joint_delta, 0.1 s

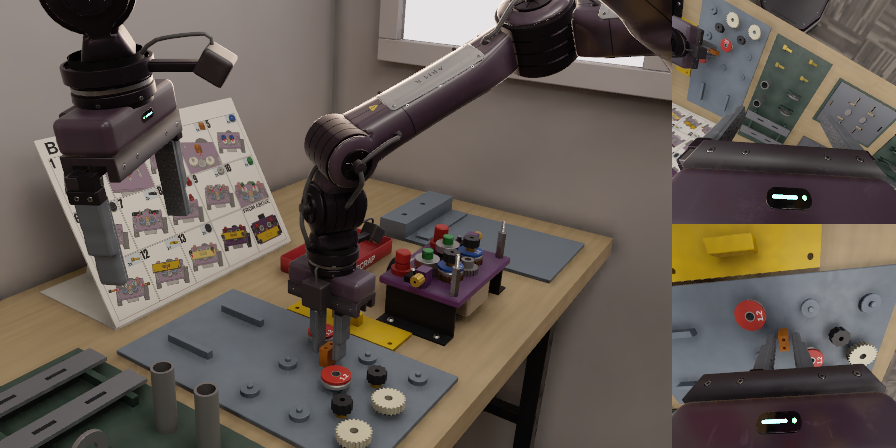R joints 84 2 -121 59 -59 9 62, 540 -25 27, 0 0 -100, -100 1 0, 23. L joints 131 43 -136 90 -71 36 152, 523 287 303, -4 -14 -99, -36 92 -12, 110. Torso joints 852. Base. Camera 85 652 541, 51 -77 -38, -82 -57 3

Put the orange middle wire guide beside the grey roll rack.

R500500500499500501500512 B500500500
